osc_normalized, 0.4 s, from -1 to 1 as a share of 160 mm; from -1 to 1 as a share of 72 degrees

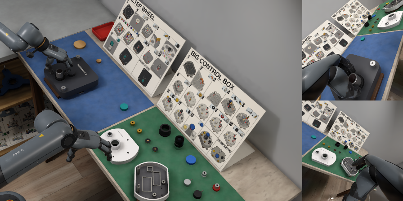R 465 -317 1095, 0 0 -100, 100 0 0, 96, tips 17 -13 122, 29 106 123, 6 107 125, -18 107 121. L 481 261 947, -1 0 -100, -97 23 1, 41, tips 17 -18 124, 26 -76 124, 6 -76 125, -13 -40 66. Base. Camera 291 -1117 2180, 30 64 -71, 93 -35 8

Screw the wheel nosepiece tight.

[0.000, 0.000, 0.000, 0.000, 0.000, 0.000, -1.00, 0.000, 0.000, 0.000, 0.000, 0.000, 0.000, 0.000, 0.000, 0.000, 0.000, 0.000, 0.000, 0.002, 0.002, -0.003, -0.002, 0.001, 0.074, 0.14, 0.000, 0.000, 0.000, 0.000, 0.000, 0.000, 0.000, 0.000, 0.000, 0.000, 0.000, 0.000, 0.000, 0.000, 0.000]
